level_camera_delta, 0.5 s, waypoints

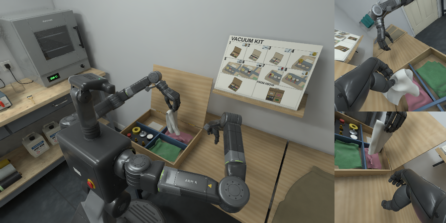R 203 715 699, 0 100 0, -25 0 97, 58, tips 15 10 125, 21 83 125, 4 83 125, -12 83 122, -28 86 110. L -1 664 893, 11 99 -8, -80 14 58, 0, tips 15 -38 124, 22 -55 125, 5 -52 127, -13 -48 122, -28 -50 110. Base. Camera 903, -3 60 80, 100 6 0

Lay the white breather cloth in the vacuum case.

R500500500500500500500i500500500m500500500r500500500l500499500 L476514521482500475499t503473488i499512495m500511494r500500500l500500500 B500500500
